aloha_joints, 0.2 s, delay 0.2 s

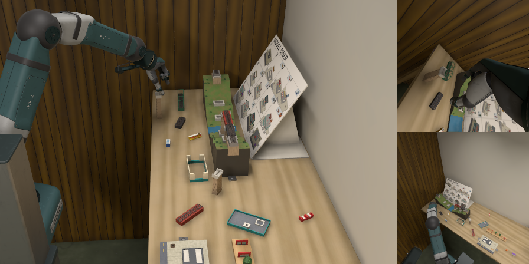R joints 34 25 96 12 -26, 596 -361 155, 3 -34 -94, 97 -23 11, 34, tips 15 13 124, 15 80 126, 6 44 74. Torso joints 581. Base. Camera -818 -454 867, 84 -2 -54, -1 -100 1
[0.591, 0.442, 1.676, 0.204, -0.453, 0.36, 0.015, 0.013, 0.124, 0.015, 0.080, 0.126, 0.006, 0.044, 0.074, 0.581, 0.000, 0.000, 0.000]

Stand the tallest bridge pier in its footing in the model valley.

[0.496, 0.450, 1.672, 0.192, -0.680, 0.36, 0.015, 0.013, 0.124, 0.015, 0.080, 0.126, 0.006, 0.044, 0.074, 0.581, 0.000, 0.000, 0.000]
